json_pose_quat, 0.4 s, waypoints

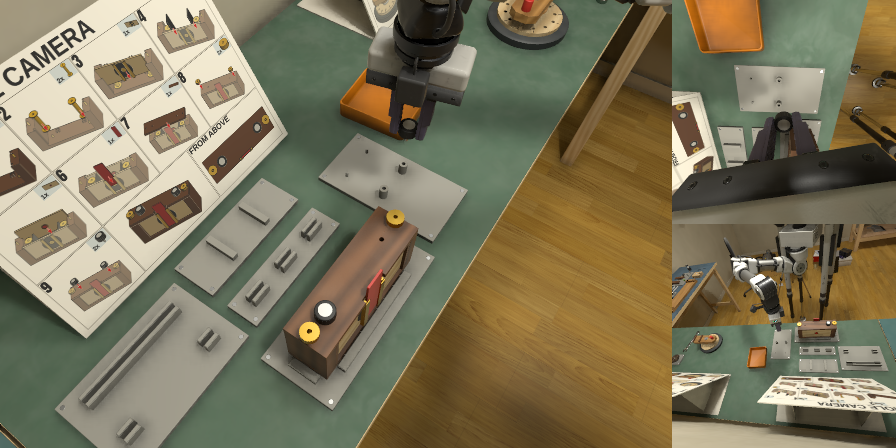R 700 70 141, 1 0 -100, -82 -58 0, 23. Camera 381 416 636, 43 -31 -85, -58 -81 1
{"arm": {"position": [0.700, 0.070, 0.141], "rotation": [0.000, -0.887, 0.461, -0.003], "gripper": 0.023}}

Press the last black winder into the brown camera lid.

{"arm": {"position": [0.628, 0.157, 0.141], "rotation": [0.001, -0.887, 0.461, 0.000], "gripper": 0.000}}
